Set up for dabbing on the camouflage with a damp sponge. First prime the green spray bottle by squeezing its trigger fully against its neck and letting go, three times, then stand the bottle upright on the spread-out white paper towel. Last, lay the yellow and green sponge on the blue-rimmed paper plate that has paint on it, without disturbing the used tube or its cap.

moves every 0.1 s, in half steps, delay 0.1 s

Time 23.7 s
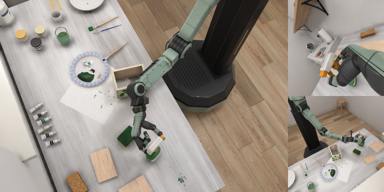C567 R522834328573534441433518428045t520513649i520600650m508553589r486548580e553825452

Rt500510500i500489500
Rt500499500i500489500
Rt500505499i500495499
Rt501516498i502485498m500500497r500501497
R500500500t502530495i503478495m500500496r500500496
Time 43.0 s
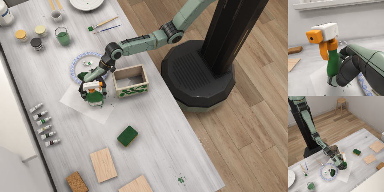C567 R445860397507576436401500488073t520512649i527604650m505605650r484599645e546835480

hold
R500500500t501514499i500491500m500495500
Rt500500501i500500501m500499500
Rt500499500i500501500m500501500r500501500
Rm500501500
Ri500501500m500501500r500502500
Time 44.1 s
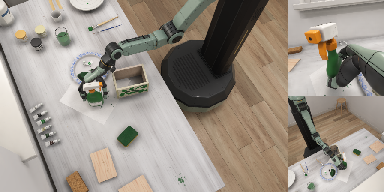C567 R445860397507576436401500489091t520503649i527613650m505613650r484609646e546835480

Rt500490500i500510499m500511500r500511500
Rt500491499i500507499m500508500r500511500
Rt500494499
hold
hold
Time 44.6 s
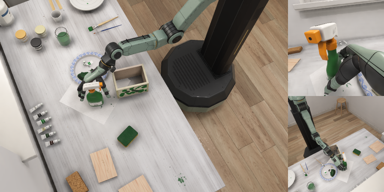C567 R445860397507576436401500489115t520487648i527624649m505625650r484626646e546835480

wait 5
R501496510
R500488530
R507472546
R523454553502502500500
R543442548502506500500
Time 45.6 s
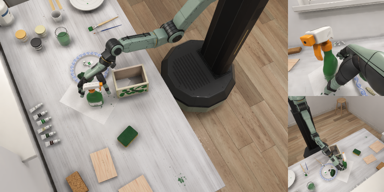C567 R447855404507576436401500489115t519487648i527624649m505625650r484626646e548838484

R558434535502508498500
R568430526502510498500
R570430524500508498500
R571432520500508498500
R575434512502508498500
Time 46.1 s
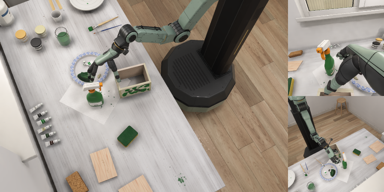C567 R463837413501577436400500498115t520487648i527624649m505625650r484626646e558843487

R580442497502512498500
R583452483502518498500
R582462469504524498500
R580474457504528498500
R575486445504530498500
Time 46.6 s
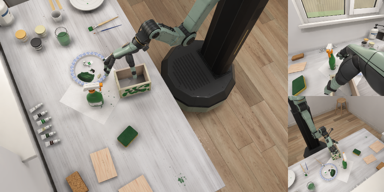C567 R485823410489578438402500517115t520487648i527624649m505625650r484626646e567845479

R570494436504530498500
R564502430504530498500
R556512425504532498500
R545522419502532498500
R531534416502524498500
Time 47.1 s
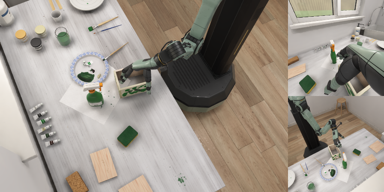C567 R501824392472580447412501547115t520487648i527624649m505625650r484626646e575841463

R517544415502518500500
R499552418502514500500
R487558423502510500500
R480560427500508498500
R478558433500508498500
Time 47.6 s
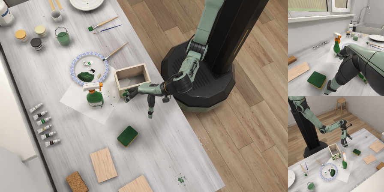C567 R502838369464581454420500560115t520487648i527624649m505625650r484626646e576833450

R478552441500508500500
R481546451498506500500
R484536461498504500500
R488526473500504500500
R493512486
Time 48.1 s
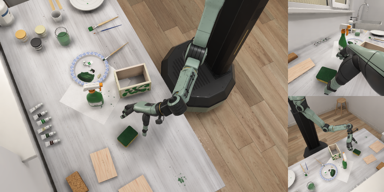C567 R497850356461581456424500565115t520487648i527624649m505625650r484626646e573826442

hold
hold
hold
hold
hold
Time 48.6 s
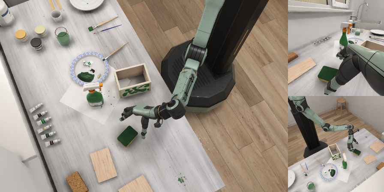C567 R496852354461581456425500566115t520487648i527624649m505625650r484626646e573824440

R498500498
hold
R500500500
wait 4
Ri501501500m501500500r499485501
Ri502501500m502500500r500453492
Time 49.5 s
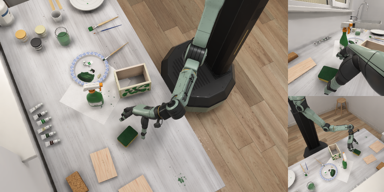C567 R496852354461581456425500566115t520487648i527624649m505625650r484625646e573824440

Ri503501500m503500500r502427460
Rr503443440
Rr503472449
hold
Rr500499492
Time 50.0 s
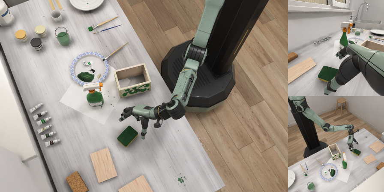C567 R496852354461581456425500566115t520487647i530625649m508625650r487548587e573824440

Rt500505501i500497501r500501494
R496512496t500508501i500494501m500496500
R492528492t500511501i500491501m500493500
R487542489498498500500t500511500i500490500m500490500
R487554487t500511500i500490500m500489500
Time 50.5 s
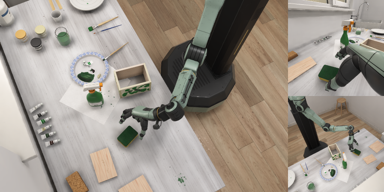C567 R494856353461581456425500566103t520497649i530617650m508620650r487549580e572824440

R487554489t500505500i500490500m500489500
R489546489t500504500i500497500m500495500
R493536490i501497500m500496500
R496528494t500505500i500501500m500499500
R496516496t499500500i500502500
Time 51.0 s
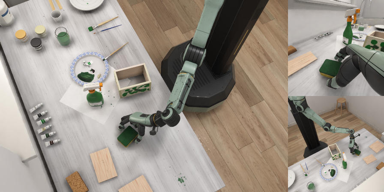C567 R491869349462581456424500566083t520506649i531607650m508609650r487549580e570821437

R498506498t499500500i500499500m500498500
R500500500t500507500i500497500m500496500r500500499
Rt500499500i500502500m501500500r500499500
Rt500499500i500500499m500499500
Rt500501500i500497500m500496500r500500501
Rt500506500i500492500m500492500
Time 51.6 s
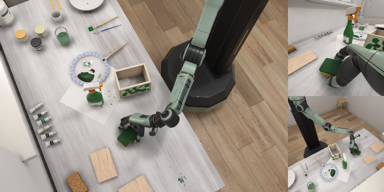C567 R491870349462581455424500565080t519508649i531607650m508606650r487548580e570820437

Rt500510500i500490500m500489500
Rt500511500i500489500m500489500
Rt500510500i500489500m500489500
Rt500509500i500489500m500493500
Rt500509500i500495500m500494500
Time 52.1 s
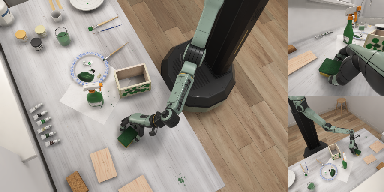C567 R491870349462581455424500565055t519518649i531593650m508592651r487549580e570820437

Rt500497499i500494499m500494499
Rt501504499i500496499r500500499
Rt501509498i500494499m500493498r500500496
Rt501514498i499494499m500494498
Rr500500496
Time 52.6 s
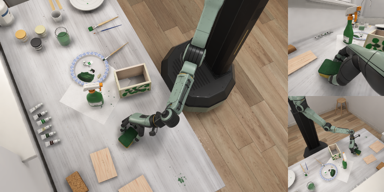C567 R491870349462581455424500565048t520520648i531587650m508587650r487549578e570820437

Rt500510499r500500497
Rt500509499m500495499r500500497
R500484502r500500497
R500462502t500509499i500495500m500495499r500501497
R503446512500498500500r500501497
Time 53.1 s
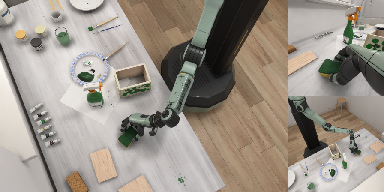C567 R491868349462581455424500565043t519524648i530585649m508586649r487549573e570821437

R504442526500494500500m500495499r500501497
R504442534500492500500t501509499i500495499m500494499r500501497
R505444542500490500500
R507450548500488500500t501510499i500495499m499494499r499501498
R507452554500486500500r499501499
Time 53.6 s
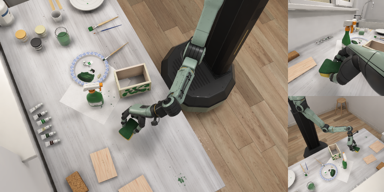C567 R493852358465581453420500560039t519525648i531583650m509584650r487550568e572830447

R506444562500484500500i499495499
R506440568500484500500t500506499i499496499r500501500
R501440576500482500500t500504500i500497500m500496500r500500501
R493442583502480500500t500503500i500498500m500497500r501499502
R481448587502478500500t500503500r501498504
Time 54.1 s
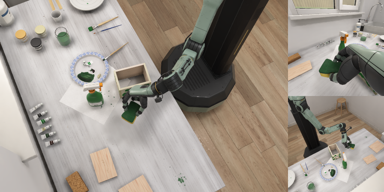C567 R495836376473581447411500546040t519524649i531583650m508584650r486551568e572839461

R473456590500474500500r500499504
R463466592500470500500r500499505
R455472591500470500500t501505499i500498500r500499504
R449478589500470500500m500497499r500499503
R447484589500470500500r500500502
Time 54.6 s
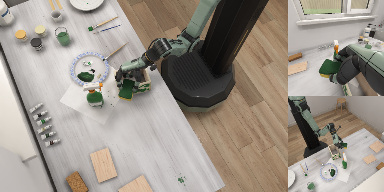C567 R486825401488581442402500521043t519521649i531584650m508584651r487549575e565843476

R445484589500472500500t500505500r500500502
R445486589500472500500r500500502
R443488588500470500500
R439494584500470500500
R436506574500470500500r500500501
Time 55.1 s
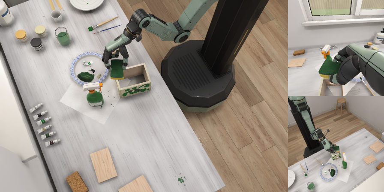C567 R473822423503581441400500494045t519520649i531584650m508584651r487549577e554841487

R434520562500470500500
R429538548500476500500
R426554536500482500500
R429568520500484500500
R432576506500486500500
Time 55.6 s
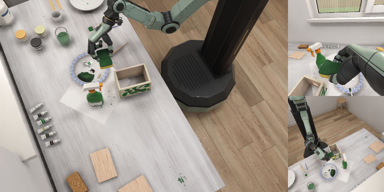C567 R453832440520581445406500467045t519520649i531584650m508584651r487549578e539834498

R438576500500486502500
R444570497500486502500
R454568497500490502500
R462568496502494502500
R474564496502498502500
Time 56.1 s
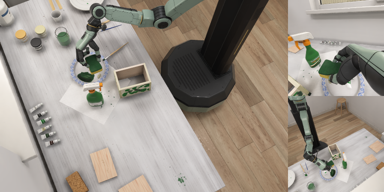C567 R439849441527580447411500455045t519520649i531584650m508584651r487549578e531828499

R486554497
R496538498
hold
R502504498
hold
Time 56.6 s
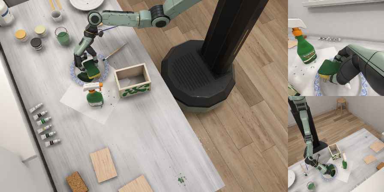C567 R434861441527581448411500454045t519520649i531584650m508584651r487549578e529826499

hold
hold
R496514494
R494530492
R494534494
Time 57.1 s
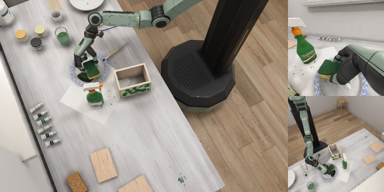C567 R434864440527581448411500454045t519520649i531584650m508584651r487549578e528826498

R498526498
R500514498
hold
hold
hold
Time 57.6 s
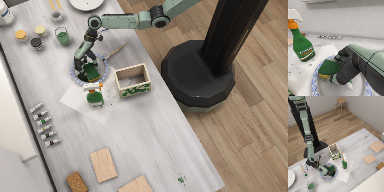C567 R433868439527581448411500454045t519520649i531584650m508584651r487549578e528826498

Rt500506499i500498499m500498499
Rt500497501i500508502m500508501r500500501
Rt500480501i500524502m500527501
Rt501470498i499537499m500533500r500500501
Rt501473497i499528498m500531498
Rt500484497i499516497
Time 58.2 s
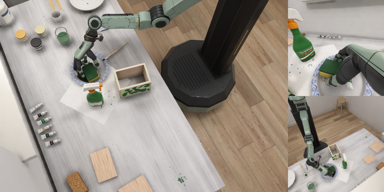C567 R433869439527581448411500454098t520497650i531615652m508613652r487549579e528826498

Ri500506498
hold
hold
hold
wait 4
R500496502
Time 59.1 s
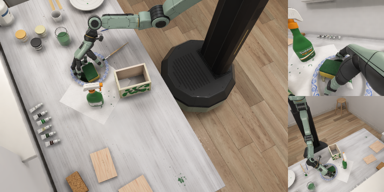C567 R433868439527581448411500454115t519487647i530622650m508625650r487549579e528826498

R500480502
R498460504
R491438517
R484426529
R477424545
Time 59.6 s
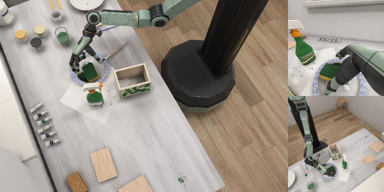C567 R432856443527581448411500454115t519487647i530622650m508625650r487549579e526824499

R469430558
R466434562
R468438562
R471444558
R473450550
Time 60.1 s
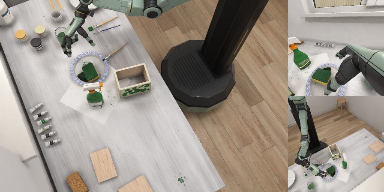C567 R423838460527581448411500454115t519487647i530622650m508625650r487549579e517814507

R478460539
R484470531
R491482517
hold
R500500500
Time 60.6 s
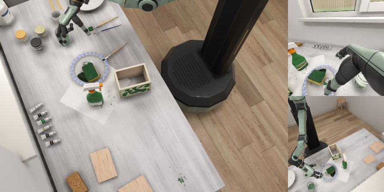C567 R420831467527581448411500454115t519487647i530622650m508625650r487549579e513808511

hold
hold
hold
hold
hold
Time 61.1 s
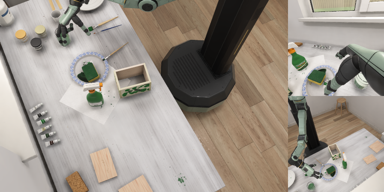C567 R419831467527581448411500454115t519487647i530622650m508625650r487549579e513808511

hold
hold
hold
hold
hold
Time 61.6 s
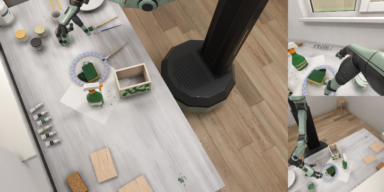C567 R419831467527581448411500454115t519487647i530622650m508625650r487549579e513808511

done
